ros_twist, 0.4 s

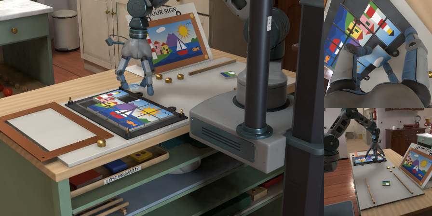R 549 79 874, 0 14 -99, -7 -99 -14, 50, tips 0 -34 157, 98 0 156, 0 35 157, -98 0 156. Base. Camera -838 1086 1493, 72 -58 -38, -64 -77 -2

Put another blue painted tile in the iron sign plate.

twist: {linear: {x: 0.010, y: 0.049, z: -0.040}, angular: {x: 0.01, y: -0.03, z: 0.14}}
gripper: {position: 0.035}
thumb: {thumb_x: 0.000, thumb_y: 0.000, thumb_z: 0.000}
index: {index_x: 0.000, index_y: 0.000, index_z: 0.000}
middle: {middle_x: 0.000, middle_y: 0.000, middle_z: 0.000}
ring: {ring_x: 0.000, ring_y: 0.000, ring_z: 0.000}
cmd_vel: {linear: {x: 0.000, y: 0.000}, angular: {z: 0.000}}
